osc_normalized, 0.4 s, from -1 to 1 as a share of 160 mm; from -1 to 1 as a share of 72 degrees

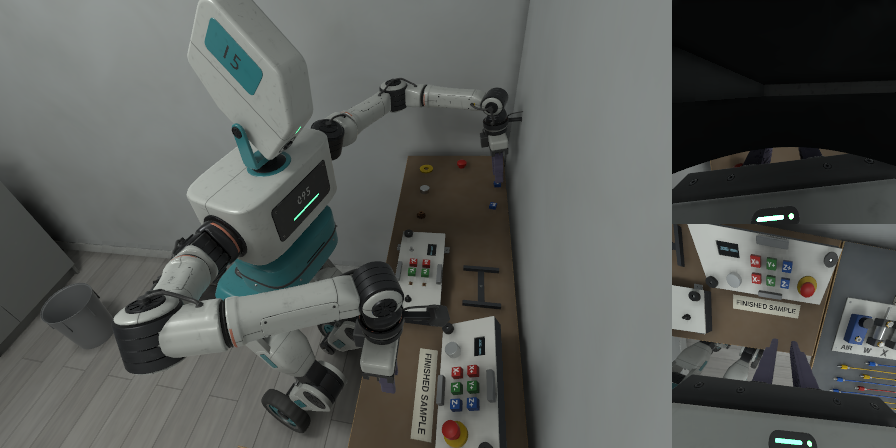R 468 -230 169, 0 0 -100, 32 -95 0, 23. L 435 591 44, 12 6 -99, 42 -91 0, 33. Base. Camera 664 -516 868, -48 57 -67, 84 53 -16

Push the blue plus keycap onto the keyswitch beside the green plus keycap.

[0.000, 0.000, 0.000, 0.000, 0.000, 0.000, 0.64, 0.003, -0.001, -0.105, 0.000, 0.000, 0.003, 0.48, 0.000, 0.000, 0.000]
